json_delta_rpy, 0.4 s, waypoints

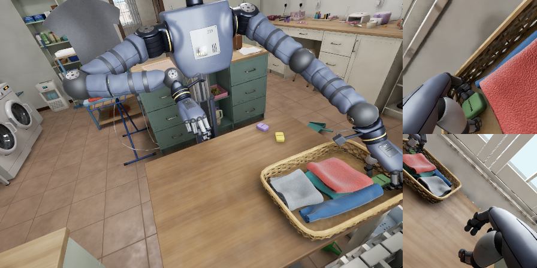R 430 -170 183, 14 2 -99, 98 14 14, 35, tips 15 22 125, 24 72 126, 6 72 125, -10 40 66, -22 39 59. L 754 293 26, 1 18 -98, -100 0 -1, 43, tips 15 -18 124, 24 -76 125, 6 -76 125, -10 -42 59, -22 -41 54. Base. Camera 956 -301 584, -78 19 -59, 34 93 -15

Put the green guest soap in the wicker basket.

{"right": {"position": {"x": 0.9, "y": -0.1, "z": -0.3}, "thumb": {"thumb_x": 0.1, "thumb_y": -0.3, "thumb_z": 0.1}, "index": {"index_x": 0.0, "index_y": -0.1, "index_z": 0.0}, "middle": {"middle_x": 0.0, "middle_y": 0.2, "middle_z": 0.2}, "ring": {"ring_x": -0.1, "ring_y": 0.0, "ring_z": 0.1}, "little": {"little_x": 0.5, "little_y": 0.2, "little_z": -0.4}}, "left": {"position": {"x": -0.1, "y": 0.2, "z": 2.1}, "rotation": {"roll": -0.1, "pitch": 0.5, "yaw": 0.0}, "grip": 0.47, "thumb": {"thumb_x": -0.2, "thumb_y": -0.2, "thumb_z": 0.0}, "index": {"index_x": 0.0, "index_y": 0.6, "index_z": -0.1}, "middle": {"middle_x": 1.0, "middle_y": -2.6, "middle_z": 0.0}, "ring": {"ring_x": 0.0, "ring_y": 0.5, "ring_z": 5.0}, "little": {"little_x": 0.4, "little_y": 0.5, "little_z": 4.1}}, "base": {"forward": -0.1, "left": 0.0, "turn_left": 0.0}}
